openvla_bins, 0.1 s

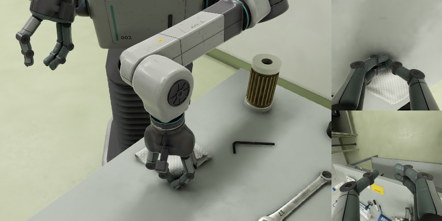R -262 -107 750, -34 89 30, 61 -4 79, 32, tips 0 -25 146, 12 24 147, -12 24 146. L 15 137 724, 7 76 64, -97 -10 22, 0, tips 0 6 142, 12 -6 144, -12 -6 144. Camera 1493, 0 -75 -66

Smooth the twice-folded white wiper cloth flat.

128 128 128 128 128 128 65 128 128 128 128 128 128 128 128 128 128 127 127 128 128 128 10 128 133 129 128 123 129 128 123 129
